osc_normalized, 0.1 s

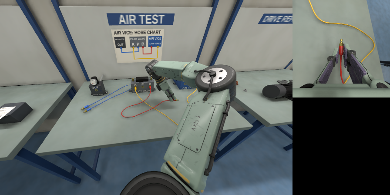R 775 -59 80, -8 -59 -80, -95 -21 25, 13. Base. Head 11 40. Camera 239 17 512, 75 15 -64, 20 -98 0

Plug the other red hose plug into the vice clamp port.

[0.009, -0.018, 0.031, 0.000, 0.000, 0.028, 1.00, 0.000, 0.000, 0.000, 0.000, 0.000]
